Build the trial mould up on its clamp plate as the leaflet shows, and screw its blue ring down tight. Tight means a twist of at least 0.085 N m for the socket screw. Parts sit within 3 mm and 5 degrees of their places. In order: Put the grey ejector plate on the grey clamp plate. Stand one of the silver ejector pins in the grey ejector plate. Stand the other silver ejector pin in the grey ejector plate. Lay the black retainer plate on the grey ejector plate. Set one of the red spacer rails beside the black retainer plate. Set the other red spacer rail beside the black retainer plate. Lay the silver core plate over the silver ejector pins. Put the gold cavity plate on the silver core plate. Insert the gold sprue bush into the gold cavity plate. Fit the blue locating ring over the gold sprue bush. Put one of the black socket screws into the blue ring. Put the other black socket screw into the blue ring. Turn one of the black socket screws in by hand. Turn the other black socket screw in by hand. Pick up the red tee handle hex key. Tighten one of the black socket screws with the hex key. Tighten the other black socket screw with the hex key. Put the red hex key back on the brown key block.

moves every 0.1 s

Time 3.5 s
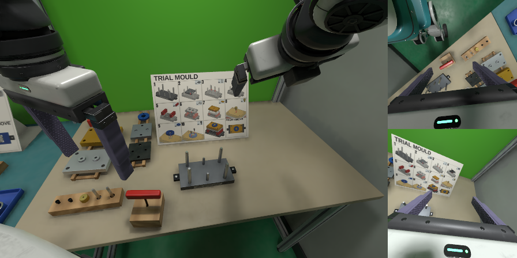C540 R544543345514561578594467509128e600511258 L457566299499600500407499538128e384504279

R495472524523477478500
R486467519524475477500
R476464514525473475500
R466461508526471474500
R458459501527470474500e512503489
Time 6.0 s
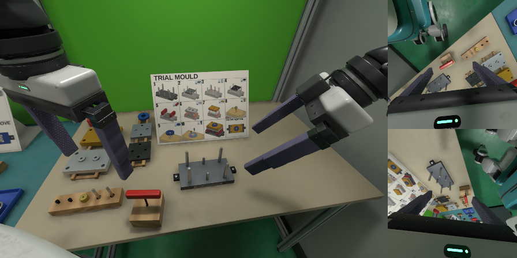C540 R538570312449585515463494407128e618520244 L457566299499600500408499538128e384504279

R554524493499492477500e501500499
R551519493498493479500e500500499
R548514493497494480500e499500500
R544509493496496482500e500500501
R539506493496497485500
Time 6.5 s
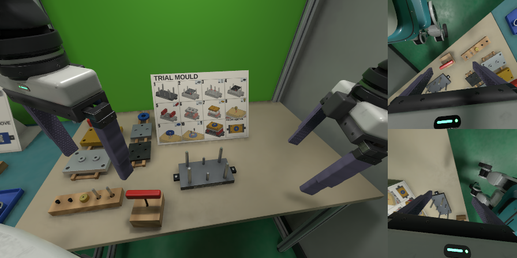C540 R564579308482598506474501404128e619521243 L457566299499600500408499538128e384504279

R534505494497497487500
R528503494497497489500e500501500
R523501495497498491500e500503501
R517501496497499493500
R512500497498499495500
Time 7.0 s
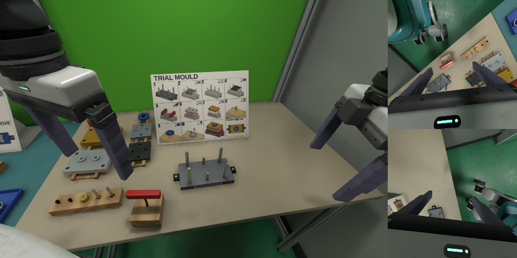C540 R577580306498600501478500402128e619521243 L457566299499600500407499538128e384504279

R506500498
hold
hold
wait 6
L499500500500499500500
L498500501500498500500
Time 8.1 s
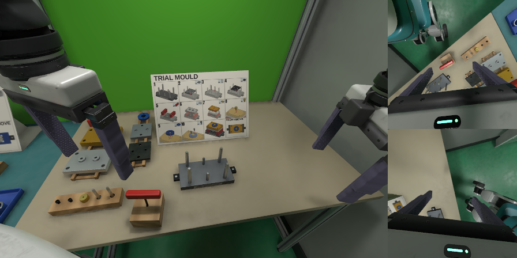C540 R578580305499600500478500402128e619521243 L457566299499600500407499537128e384504279

L497500503500496499500
L496499504501493498500e495504495
L494499505501491498500e494504492
L492499506500490498500e493506492
L491500507500488498500e492509492
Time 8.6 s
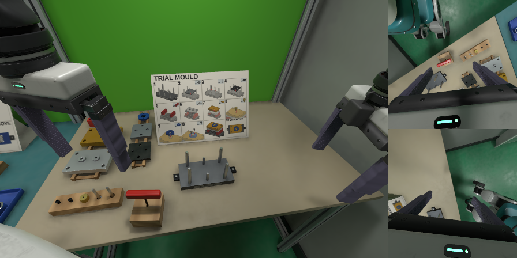C540 R578580305499600500478500402128e619521243 L454566301502600500403502525128e381507276

L490500508500486497500e491510492
L489501508500484497500e490512491
L489502508500483497500e490514491
R500500500 L489503508499483496500e490516492
L490503508498482496500e490517493
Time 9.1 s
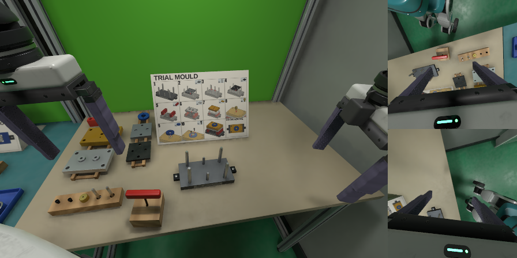C540 R578580305499600500478500402128e619521243 L448566306509600501401509495128e376515271

L490505507498482496500e491519495
L491506507498482495500e492521496
L494507507497482495500e493521499
L495509507496482496500e495522502
L497510507495483496500e497522505
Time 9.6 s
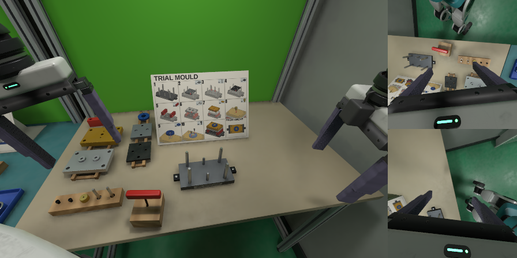C540 R578580305499600500478500402128e619521243 L445570310518598500410517460128e372527270

L499510507495484496500e498522507
L501510507495485497500e500521510
L503510507495486499500e502520513
R500500500 L505510507495487500500e503518516
L506510507495487500500e505514516
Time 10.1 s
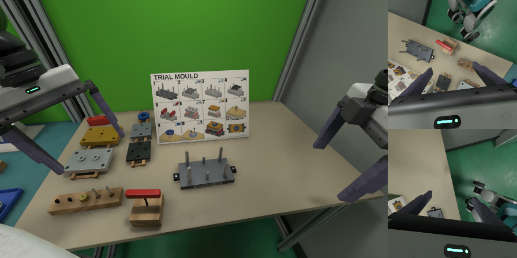C540 R578579305499600500478500402128e619520243 L446575314523597496425515435128e372537276

L507509508495488501500
L507508507495489502500
L507507507497490503500e507506516
Re500497500 L506506507498490504500e507499514
Re500499500 L505505507498490505500e508497514
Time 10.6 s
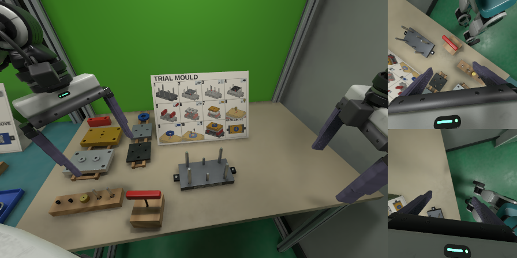C540 R578581305499600500478500402128e619521243 L449580318521598493440507420128e376543285

Re499501500 L504504509499490506500e509497516
L503503509500491506500e509496515
Re500499499 L502501507500492506500e508494512
L501501506500492506500e507492510
Re500504501 L500500507501493506500e507492509
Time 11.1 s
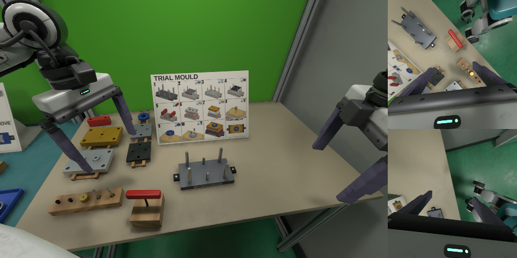C540 R578580305500600500478500402128e619520243 L450581322510599495454500411128e380539293

L499500507502493505500e506492507
L499500506502494505500e504493505
L499500504501495504500e504493505
L498499504501496503500e503495503
L498499504501497503500
